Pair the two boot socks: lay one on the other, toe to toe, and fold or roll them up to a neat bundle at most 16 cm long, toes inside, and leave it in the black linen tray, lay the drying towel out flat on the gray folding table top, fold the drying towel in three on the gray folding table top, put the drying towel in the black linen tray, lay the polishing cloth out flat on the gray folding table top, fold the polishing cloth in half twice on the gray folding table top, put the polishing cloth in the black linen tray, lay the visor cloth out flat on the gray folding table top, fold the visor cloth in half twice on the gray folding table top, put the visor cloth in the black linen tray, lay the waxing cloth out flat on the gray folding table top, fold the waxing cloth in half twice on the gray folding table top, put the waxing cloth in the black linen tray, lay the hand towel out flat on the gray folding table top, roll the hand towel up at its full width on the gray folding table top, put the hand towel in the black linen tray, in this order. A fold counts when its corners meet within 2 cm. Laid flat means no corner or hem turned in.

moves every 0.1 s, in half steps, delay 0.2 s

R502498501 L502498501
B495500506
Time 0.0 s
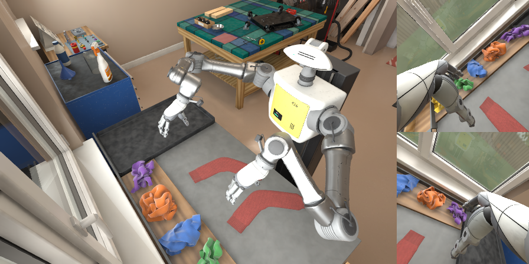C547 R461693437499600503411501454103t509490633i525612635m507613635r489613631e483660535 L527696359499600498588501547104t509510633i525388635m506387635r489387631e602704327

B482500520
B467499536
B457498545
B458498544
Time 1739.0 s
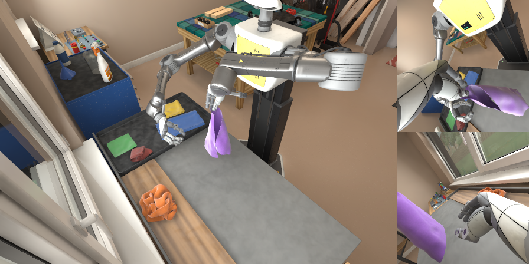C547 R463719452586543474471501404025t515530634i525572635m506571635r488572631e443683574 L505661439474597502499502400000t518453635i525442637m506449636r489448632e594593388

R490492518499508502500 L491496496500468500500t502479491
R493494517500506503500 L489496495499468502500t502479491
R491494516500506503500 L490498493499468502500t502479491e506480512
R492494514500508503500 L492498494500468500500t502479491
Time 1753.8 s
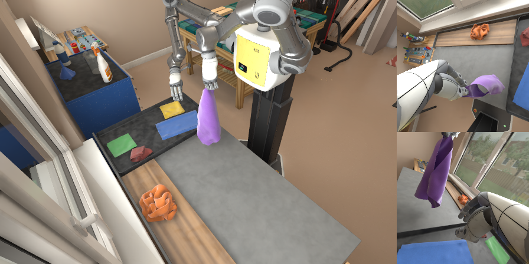C547 R459713524508593465491466406025t515530634i525572635m506571635r488572631e456610625 L503661478518592535505464593000t518450634i525441637m506449636r489448632e552561432

Lt502482492
R506496499 Lt502482492
Lt502481492
Lt502481492
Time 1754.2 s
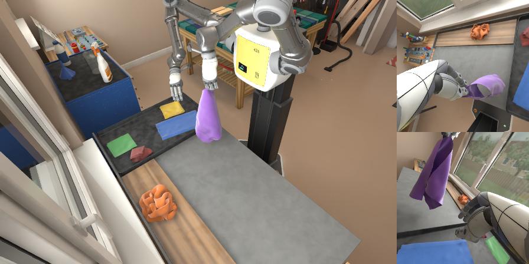C547 R459713524508593465491466406025t515530634i525572635m506572635r488572631e456610625 L503662478518592535505464593000t518450634i525441637m506449636r489448632e552561432

Lt502481492
Lt502481492
L503498500t502482492
Lt502482492
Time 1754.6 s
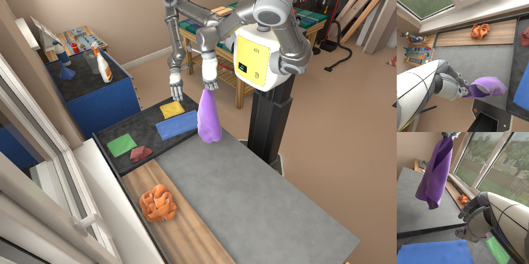C547 R459713524508593465491466406025t515530634i525572635m506572635r488572631e456610625 L503662478518592535505464593000t518450634i525441637m506449636r489448632e552561432

Lt502481492
Lt502481492
Lt502481492
Lt502481492
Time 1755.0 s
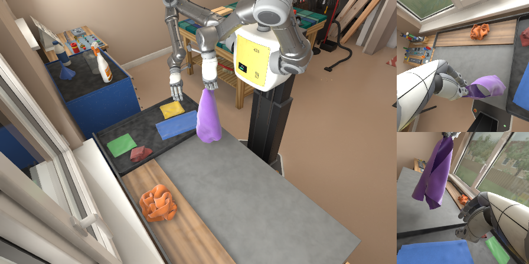C547 R459713524508593465491466406025t515530634i525572635m506572635r488572631e456610625 L503661478518592535505464593000t518450634i525441637m506449636r489448632e552561432

Lt502482492
Lt502482492
Lt502482492
Lt502481492
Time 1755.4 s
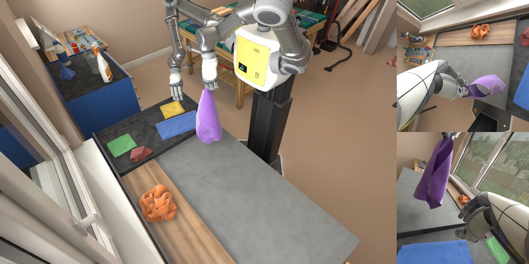C547 R459713524508593465491466406025t515530634i525572635m506572635r488572631e456610625 L503661478518592535505464593000t518450634i525441637m506449636r489448632e552561432

Lt502481492
Lt502481492
Lt502481492
Lt502482492
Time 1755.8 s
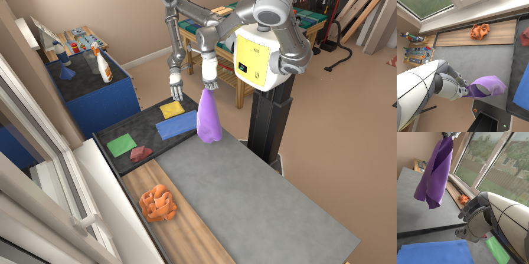C547 R459713524508593465491466406025t515530634i525572635m506571635r488572631e456610625 L503661478518592535505464593000t518450634i525441637m506449636r489448632e552561432

Lt502482492
Lt502481492
Lt502481492
Lt502481492
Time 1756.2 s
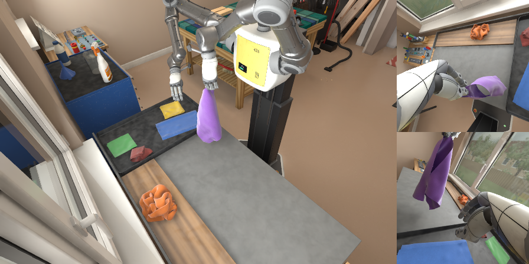C547 R459713524508593465491466406025t515530634i525572635m506572635r488572631e456610625 L503661478518592535505464593000t518450634i525441637m506449636r489448632e552561432

Lt502481492
Lt502482492
Lt502482492
Lt502481492
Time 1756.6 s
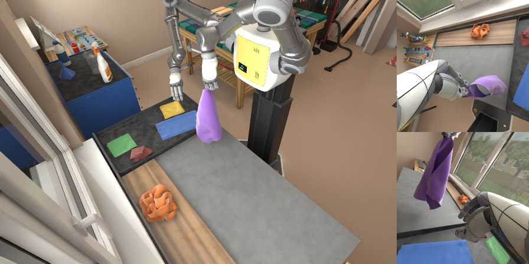C547 R459713524508593465491466406025t515530634i525572635m506572635r488572631e456610625 L503661478518592535505464593000t518450634i525441637m506449636r489448632e552561432

Lt502481492
Lt502481492
Lt502482492
Lt502482492
